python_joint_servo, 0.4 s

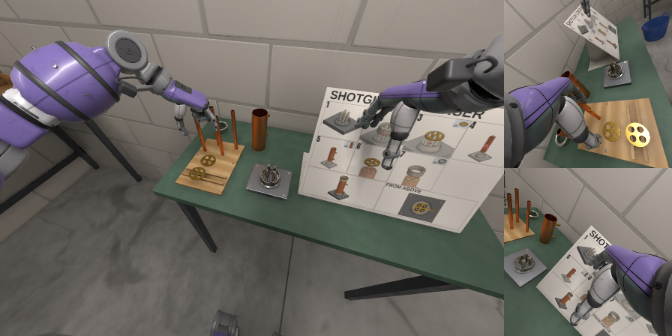R joints 126 55 -80 125 -108 80 -124, 487 -131 232, 0 0 -100, 96 26 0, 96, tips 15 -12 123, 21 106 124, 4 106 125, -13 107 122. L joints 89 66 -49 94 101 -74 -38, 518 290 143, -1 0 -100, -50 86 0, 47, tips 15 -5 123, 15 -91 126, 6 -44 74, -10 -40 66. Torso joints 395. Head 17 50. Camera 172 23 451, 62 19 -76, 29 -96 0
right.servo_j([2.203, 0.958, -1.393, 2.176, -1.880, 1.389, -2.163])
right.gripper.move(0.096)
right.move_thumb(0.015, -0.012, 0.123)
right.move_index(0.021, 0.106, 0.124)
right.move_middle(0.004, 0.106, 0.125)
right.move_ring(-0.013, 0.107, 0.122)
left.servo_j([1.546, 1.156, -0.860, 1.646, 1.767, -1.286, -0.662])
left.gripper.move(0.047)
left.move_thumb(0.015, -0.005, 0.123)
left.move_index(0.015, -0.091, 0.126)
left.move_middle(0.006, -0.044, 0.074)
left.move_ring(-0.010, -0.040, 0.066)
torso.move(0.395)
head.move(0.299, 0.867)

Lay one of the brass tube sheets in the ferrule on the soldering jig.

right.servo_j([2.206, 0.957, -1.391, 2.175, -1.877, 1.392, -2.163])
left.servo_j([1.394, 1.147, -0.940, 1.617, 1.739, -1.082, -0.769])
left.gripper.move(0.038)
left.move_thumb(0.015, -0.011, 0.114)
left.move_index(0.015, -0.085, 0.118)
torso.move(0.394)
